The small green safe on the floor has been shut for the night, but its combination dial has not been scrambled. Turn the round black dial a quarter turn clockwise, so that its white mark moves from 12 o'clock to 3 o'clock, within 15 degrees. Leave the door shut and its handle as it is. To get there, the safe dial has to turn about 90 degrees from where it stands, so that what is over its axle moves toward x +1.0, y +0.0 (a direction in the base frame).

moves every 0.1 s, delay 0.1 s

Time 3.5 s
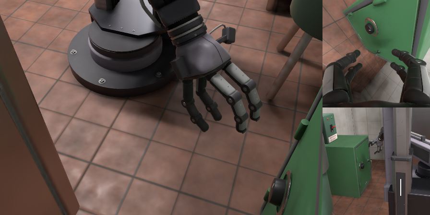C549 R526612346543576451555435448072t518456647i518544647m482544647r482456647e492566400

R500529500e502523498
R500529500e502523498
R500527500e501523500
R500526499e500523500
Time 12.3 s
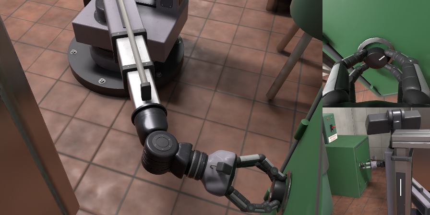C549 R556657337595517475470544415036t519474646i518526647m482525646r482475646e491647377

R501500499522498494500
R501500499516498496500
R501500499511499498500
R501500500506499499500
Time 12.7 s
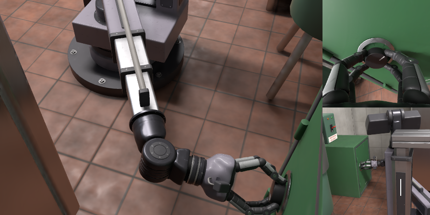C549 R555657337597516482476568431036t519474646i518526646m482525646r482475646e490647373

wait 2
R500500500500500500500t500513496i500480494m500481494r500518495
Rt500505499i500493499m500493499r500506499
Rt500499500i500501500m500501500r500499500
R499500500t500498500i500501500r500499500
R498500500t500498500i500501500m500501500r500498500
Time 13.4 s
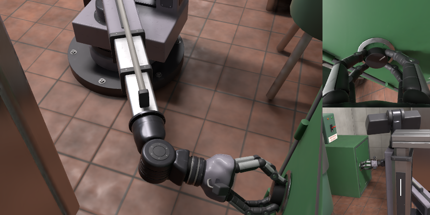C549 R555657337597516483477571433039t519473647i518529647m482528647r482474647e490647372

R495500501t500498500i500501500m500501500r500498500
R490500504t500495500i500505500m500505500r500494500
R485500506t500489500i500511500m500512499r500488500
R480500508t500485500i500515500m500516499r500484500
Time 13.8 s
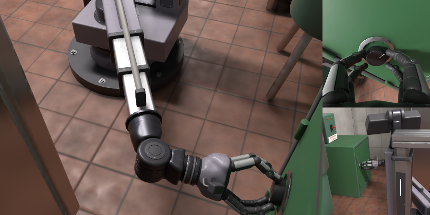C549 R553657338597516483477571433046t519469647i518531647m482531647r482470647e488647373

R475500509t499483500i500518500m500518500r500482500
R474500509t499482500i500518500m500518500r500482500
R474500509t500482500i500519500m500518500r500482500
R479501508t500484500i500519499m500518499r500481499
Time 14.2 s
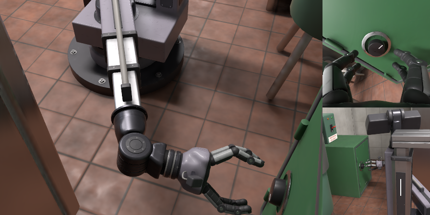C549 R542657342597516483477571433087t518448647i518552647m482552647r482449647e480647376

R484500506t500482500i500519500m500518500r500481500
R492500502i500514499m500514499r500486499
Rm500508500r500492500
Rt500496500
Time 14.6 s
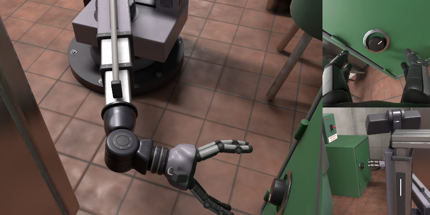C549 R537657343597516483477571433126t518428647i518573647m482572646r482427647e474647379

Rt500498500
R500500501t500499500
hold
R500500500
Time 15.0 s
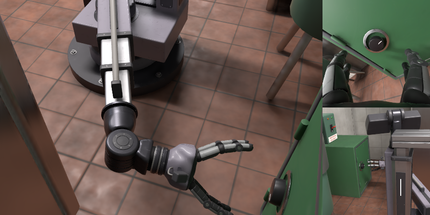C549 R537657344597516483477571433126t518426647i518574646m482574647r482426647e474647379

hold
hold
hold
hold
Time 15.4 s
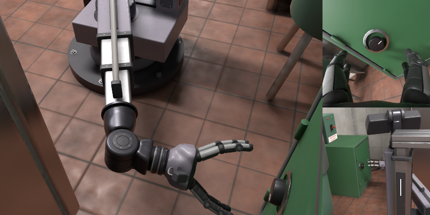C549 R537657344597516483477571433126t518426647i518574646m482574647r482426647e474647379

hold
hold
hold
hold
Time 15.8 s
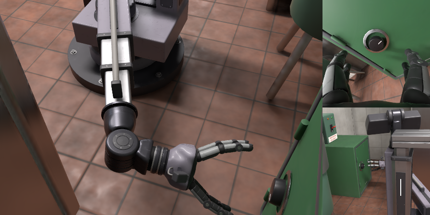C549 R537657344597516483477571433126t518426647i518574646m482574647r482426647e474647379

done
